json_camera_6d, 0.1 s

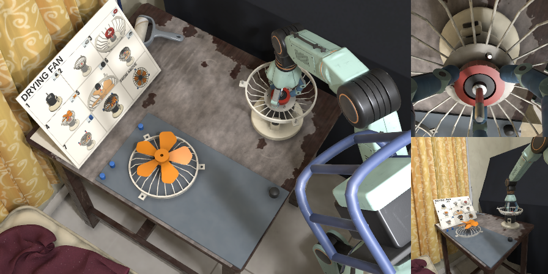R 218 -124 1800, 2 48 88, 58 71 -40, 50, tips 0 -33 146, 29 17 146, -28 17 147. Base. Camera 1664, -2 -48 -88
{"arm": {"position": [0.218, -0.124, 1.800], "rotation": [0.818, -0.510, 0.267, 0.576, 0.712, -0.402], "gripper": 0.050, "thumb": [0.000, -0.033, 0.146], "index": [0.029, 0.017, 0.146], "middle": [-0.028, 0.017, 0.147]}, "base": [0.000, 0.000, 0.000]}

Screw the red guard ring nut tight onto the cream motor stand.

{"arm": {"position": [0.218, -0.125, 1.800], "rotation": [0.813, -0.519, 0.265, 0.582, 0.710, -0.396], "gripper": 0.052, "thumb": [0.000, -0.035, 0.146], "index": [0.031, 0.018, 0.146], "middle": [-0.031, 0.018, 0.147]}, "base": [0.000, 0.000, 0.000]}
